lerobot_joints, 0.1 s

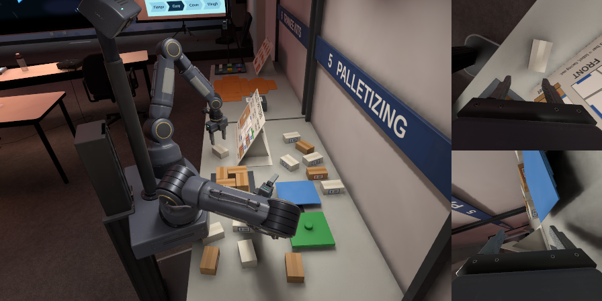R joints 44 77 22 120 120 57 60, 474 -77 84, 77 63 -12, -21 8 -97, 95. L joints 17 22 -2 122 -34 34 -60, 356 314 131, -1 0 -100, 93 36 -1, 66. Torso joints 582. Base. Camera 21 -894 919, 24 79 -57, 94 -34 -7
{"right_j1.pos": 43.6, "right_j2.pos": 76.7, "right_j3.pos": 21.8, "right_j4.pos": 119.6, "right_j5.pos": 119.9, "right_j6.pos": 57.2, "right_j7.pos": 60.2, "right_grip.pos": 87, "left_j1.pos": 17.1, "left_j2.pos": 22.3, "left_j3.pos": -1.6, "left_j4.pos": 121.9, "left_j5.pos": -33.8, "left_j6.pos": 34.2, "left_j7.pos": -59.7, "left_grip.pos": 60, "t1.pos": 581.6, "forward.pos": 0.0, "left.pos": 0.0, "turn_left.pos": 0.0}

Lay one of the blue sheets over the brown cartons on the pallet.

{"right_j1.pos": 43.6, "right_j2.pos": 76.6, "right_j3.pos": 21.9, "right_j4.pos": 119.2, "right_j5.pos": 119.8, "right_j6.pos": 56.9, "right_j7.pos": 60.6, "right_grip.pos": 87, "left_j1.pos": 17.1, "left_j2.pos": 22.3, "left_j3.pos": -1.6, "left_j4.pos": 121.8, "left_j5.pos": -33.8, "left_j6.pos": 34.2, "left_j7.pos": -59.7, "left_grip.pos": 60, "t1.pos": 581.6, "forward.pos": 0.1, "left.pos": 0.0, "turn_left.pos": 0.0}
